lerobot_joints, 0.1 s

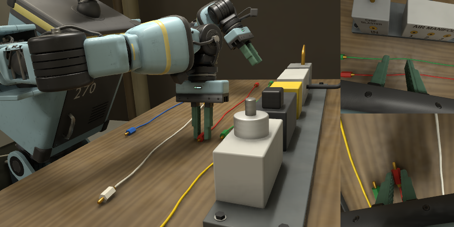R joints 123 28 -91 94 88 -99 155, 536 -149 14, 1 -18 -98, -100 -1 0, 14. L joints 118 64 -72 118 72 -80 46, 559 296 117, 57 -8 -82, -14 -99 0, 31. Torso joints 354. Base. Camera 804 -784 263, -46 84 -27, 89 45 -9
{"right_j1.pos": 123.2, "right_j2.pos": 27.7, "right_j3.pos": -90.9, "right_j4.pos": 93.6, "right_j5.pos": 87.7, "right_j6.pos": -99.2, "right_j7.pos": 155.2, "right_grip.pos": 13, "left_j1.pos": 118.2, "left_j2.pos": 63.7, "left_j3.pos": -71.6, "left_j4.pos": 118.0, "left_j5.pos": 71.7, "left_j6.pos": -80.2, "left_j7.pos": 45.7, "left_grip.pos": 28, "t1.pos": 353.9, "forward.pos": 0.0, "left.pos": 0.0, "turn_left.pos": 0.0}

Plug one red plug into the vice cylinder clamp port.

{"right_j1.pos": 123.5, "right_j2.pos": 27.9, "right_j3.pos": -90.7, "right_j4.pos": 93.5, "right_j5.pos": 87.9, "right_j6.pos": -99.5, "right_j7.pos": 155.0, "right_grip.pos": 0, "left_j1.pos": 118.2, "left_j2.pos": 63.7, "left_j3.pos": -71.6, "left_j4.pos": 118.0, "left_j5.pos": 71.7, "left_j6.pos": -80.2, "left_j7.pos": 45.7, "left_grip.pos": 28, "t1.pos": 353.9, "forward.pos": -0.1, "left.pos": 0.1, "turn_left.pos": 0.0}
